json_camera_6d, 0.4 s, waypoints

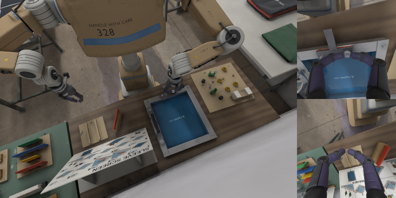R -373 8 767, 7 41 91, 100 -3 -6, 4, tips 0 -11 146, 0 10 146. L 146 -44 878, 7 41 91, 97 -23 3, 13, tips 0 17 130, 0 -13 130. Base. Camera 836, -7 -41 -91
{"right": {"position": [-0.373, 0.008, 0.767], "rotation": [-0.002, -0.912, 0.411, 0.998, -0.029, -0.061], "gripper": 0.004, "thumb": [0.000, -0.011, 0.146], "index": [0.000, 0.010, 0.146]}, "left": {"position": [0.146, -0.044, 0.878], "rotation": [-0.225, -0.883, 0.412, 0.972, -0.233, 0.033], "gripper": 0.013, "thumb": [0.000, 0.017, 0.130], "index": [0.000, -0.013, 0.130]}, "base": [0.000, 0.000, 0.000]}

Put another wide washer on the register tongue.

{"right": {"position": [-0.373, 0.008, 0.767], "rotation": [-0.002, -0.912, 0.410, 0.998, -0.029, -0.060], "gripper": 0.005, "thumb": [0.000, -0.011, 0.146], "index": [0.000, 0.010, 0.146]}, "left": {"position": [0.146, -0.040, 0.887], "rotation": [-0.226, -0.883, 0.413, 0.972, -0.233, 0.033], "gripper": 0.000, "thumb": [0.000, 0.012, 0.127], "index": [0.000, -0.005, 0.127]}, "base": [0.000, 0.000, 0.000]}
